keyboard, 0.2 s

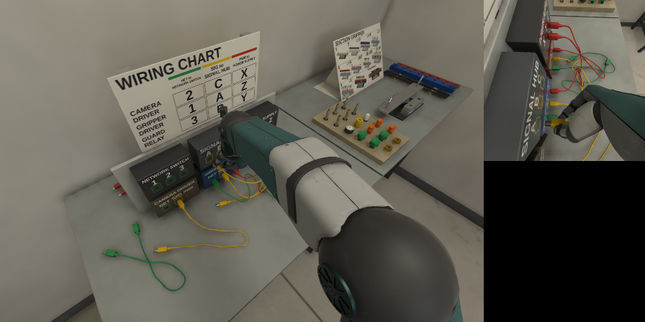R -69 533 451, -69 70 21, 73 66 17, 1, tips 13 35 124, 16 57 126, 7 45 63. Base. Head 53 49. Camera 697, 0 75 66, 100 0 0

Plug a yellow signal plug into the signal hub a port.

> a3 w3 x1 thumb 1 -9 4 index -1 8 4
